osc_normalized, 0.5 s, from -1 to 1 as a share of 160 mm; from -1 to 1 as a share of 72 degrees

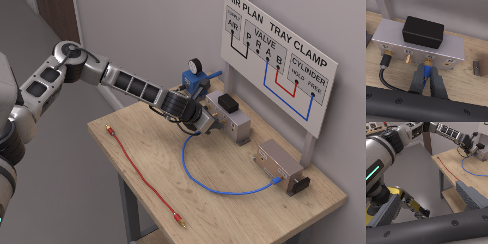R 311 -51 333, -31 84 -44, 93 37 5, 110. L 516 573 56, 57 42 -71, 59 -81 -1, 13. Base. Camera 472 -478 1079, -4 72 -70, 100 5 0

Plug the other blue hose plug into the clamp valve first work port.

[0.000, 0.000, 0.000, 0.000, 0.000, 0.000, -1.00, 0.039, 0.028, 0.001, 0.000, 0.000, 0.000, 0.99, 0.000, 0.000, 0.000]
